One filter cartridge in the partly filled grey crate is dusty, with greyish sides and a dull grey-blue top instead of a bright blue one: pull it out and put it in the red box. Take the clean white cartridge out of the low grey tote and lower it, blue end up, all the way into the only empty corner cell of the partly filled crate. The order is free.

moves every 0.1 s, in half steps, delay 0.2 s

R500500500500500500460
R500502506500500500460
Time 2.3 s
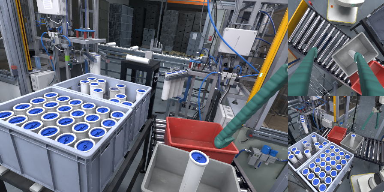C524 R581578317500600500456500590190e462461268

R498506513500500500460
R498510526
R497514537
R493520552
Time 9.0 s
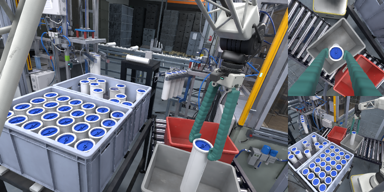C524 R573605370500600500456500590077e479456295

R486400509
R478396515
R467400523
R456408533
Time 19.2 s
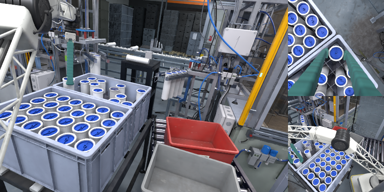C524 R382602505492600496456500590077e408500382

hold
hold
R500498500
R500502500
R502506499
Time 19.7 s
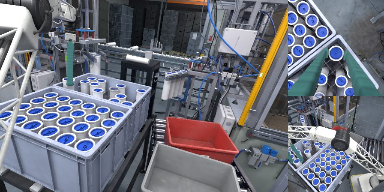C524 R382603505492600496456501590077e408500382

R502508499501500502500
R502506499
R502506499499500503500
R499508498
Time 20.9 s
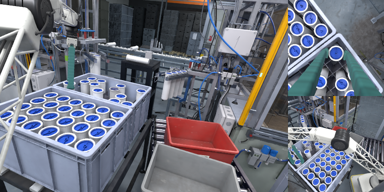C524 R382609505491599495456500590077e409501382

R499508498
R499508498
R500508500
R500508500
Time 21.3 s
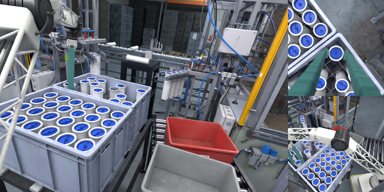C524 R382612505491600495456500590077e409501383

R499508498
R499508498
R500508500
R502506499
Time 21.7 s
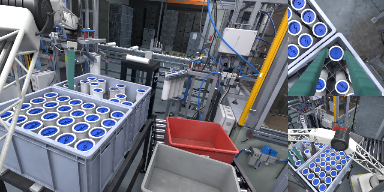C524 R382615505491599495456500590077e409501383

hold
R501498497
R499500498
hold
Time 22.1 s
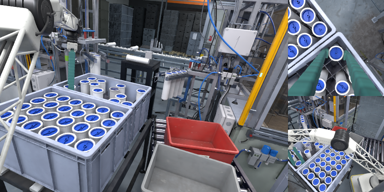C524 R382616505491599495456500590077e409501383

R500500500
hold
R502500499
hold
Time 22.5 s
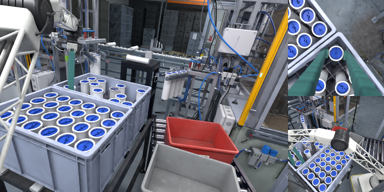C524 R382617505491600495456500590077e409501383

R499500498
R499500498
R502500499
hold
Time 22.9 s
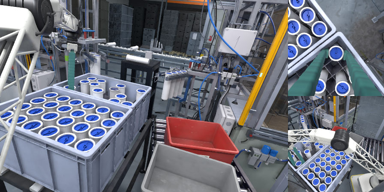C524 R382617505491599495456500590077e409501383

R502500499
R500500500
R500500500
hold
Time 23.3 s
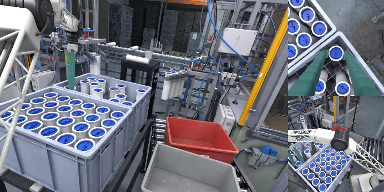C524 R382618505491599495456500590077e409501383

R500500500
R499502498
R500496500
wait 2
R499498498
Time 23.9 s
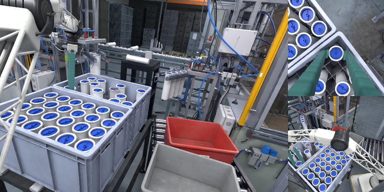C524 R382618505491600495456500590077e409501383

hold
hold
R500496500500500500514
R499498498501500502507
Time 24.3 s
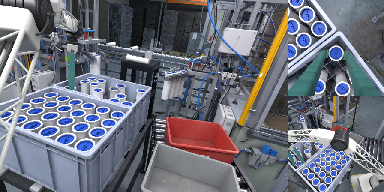C524 R382618505491600495456500590077e409501383

hold
hold
hold
R502500499
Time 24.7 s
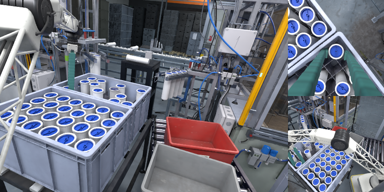C524 R382618505491599496456500590085e409501383

hold
hold
hold
hold
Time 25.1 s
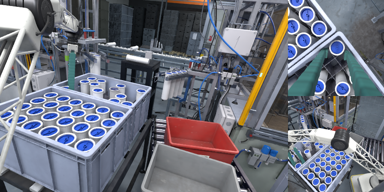C524 R382618505490599496456500590085e410501383

hold
hold
hold
hold
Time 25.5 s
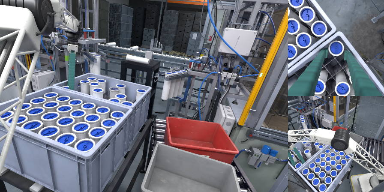C524 R382618505490599495456500590085e410501383

R499496498
R499490498
R499484498
R500480500
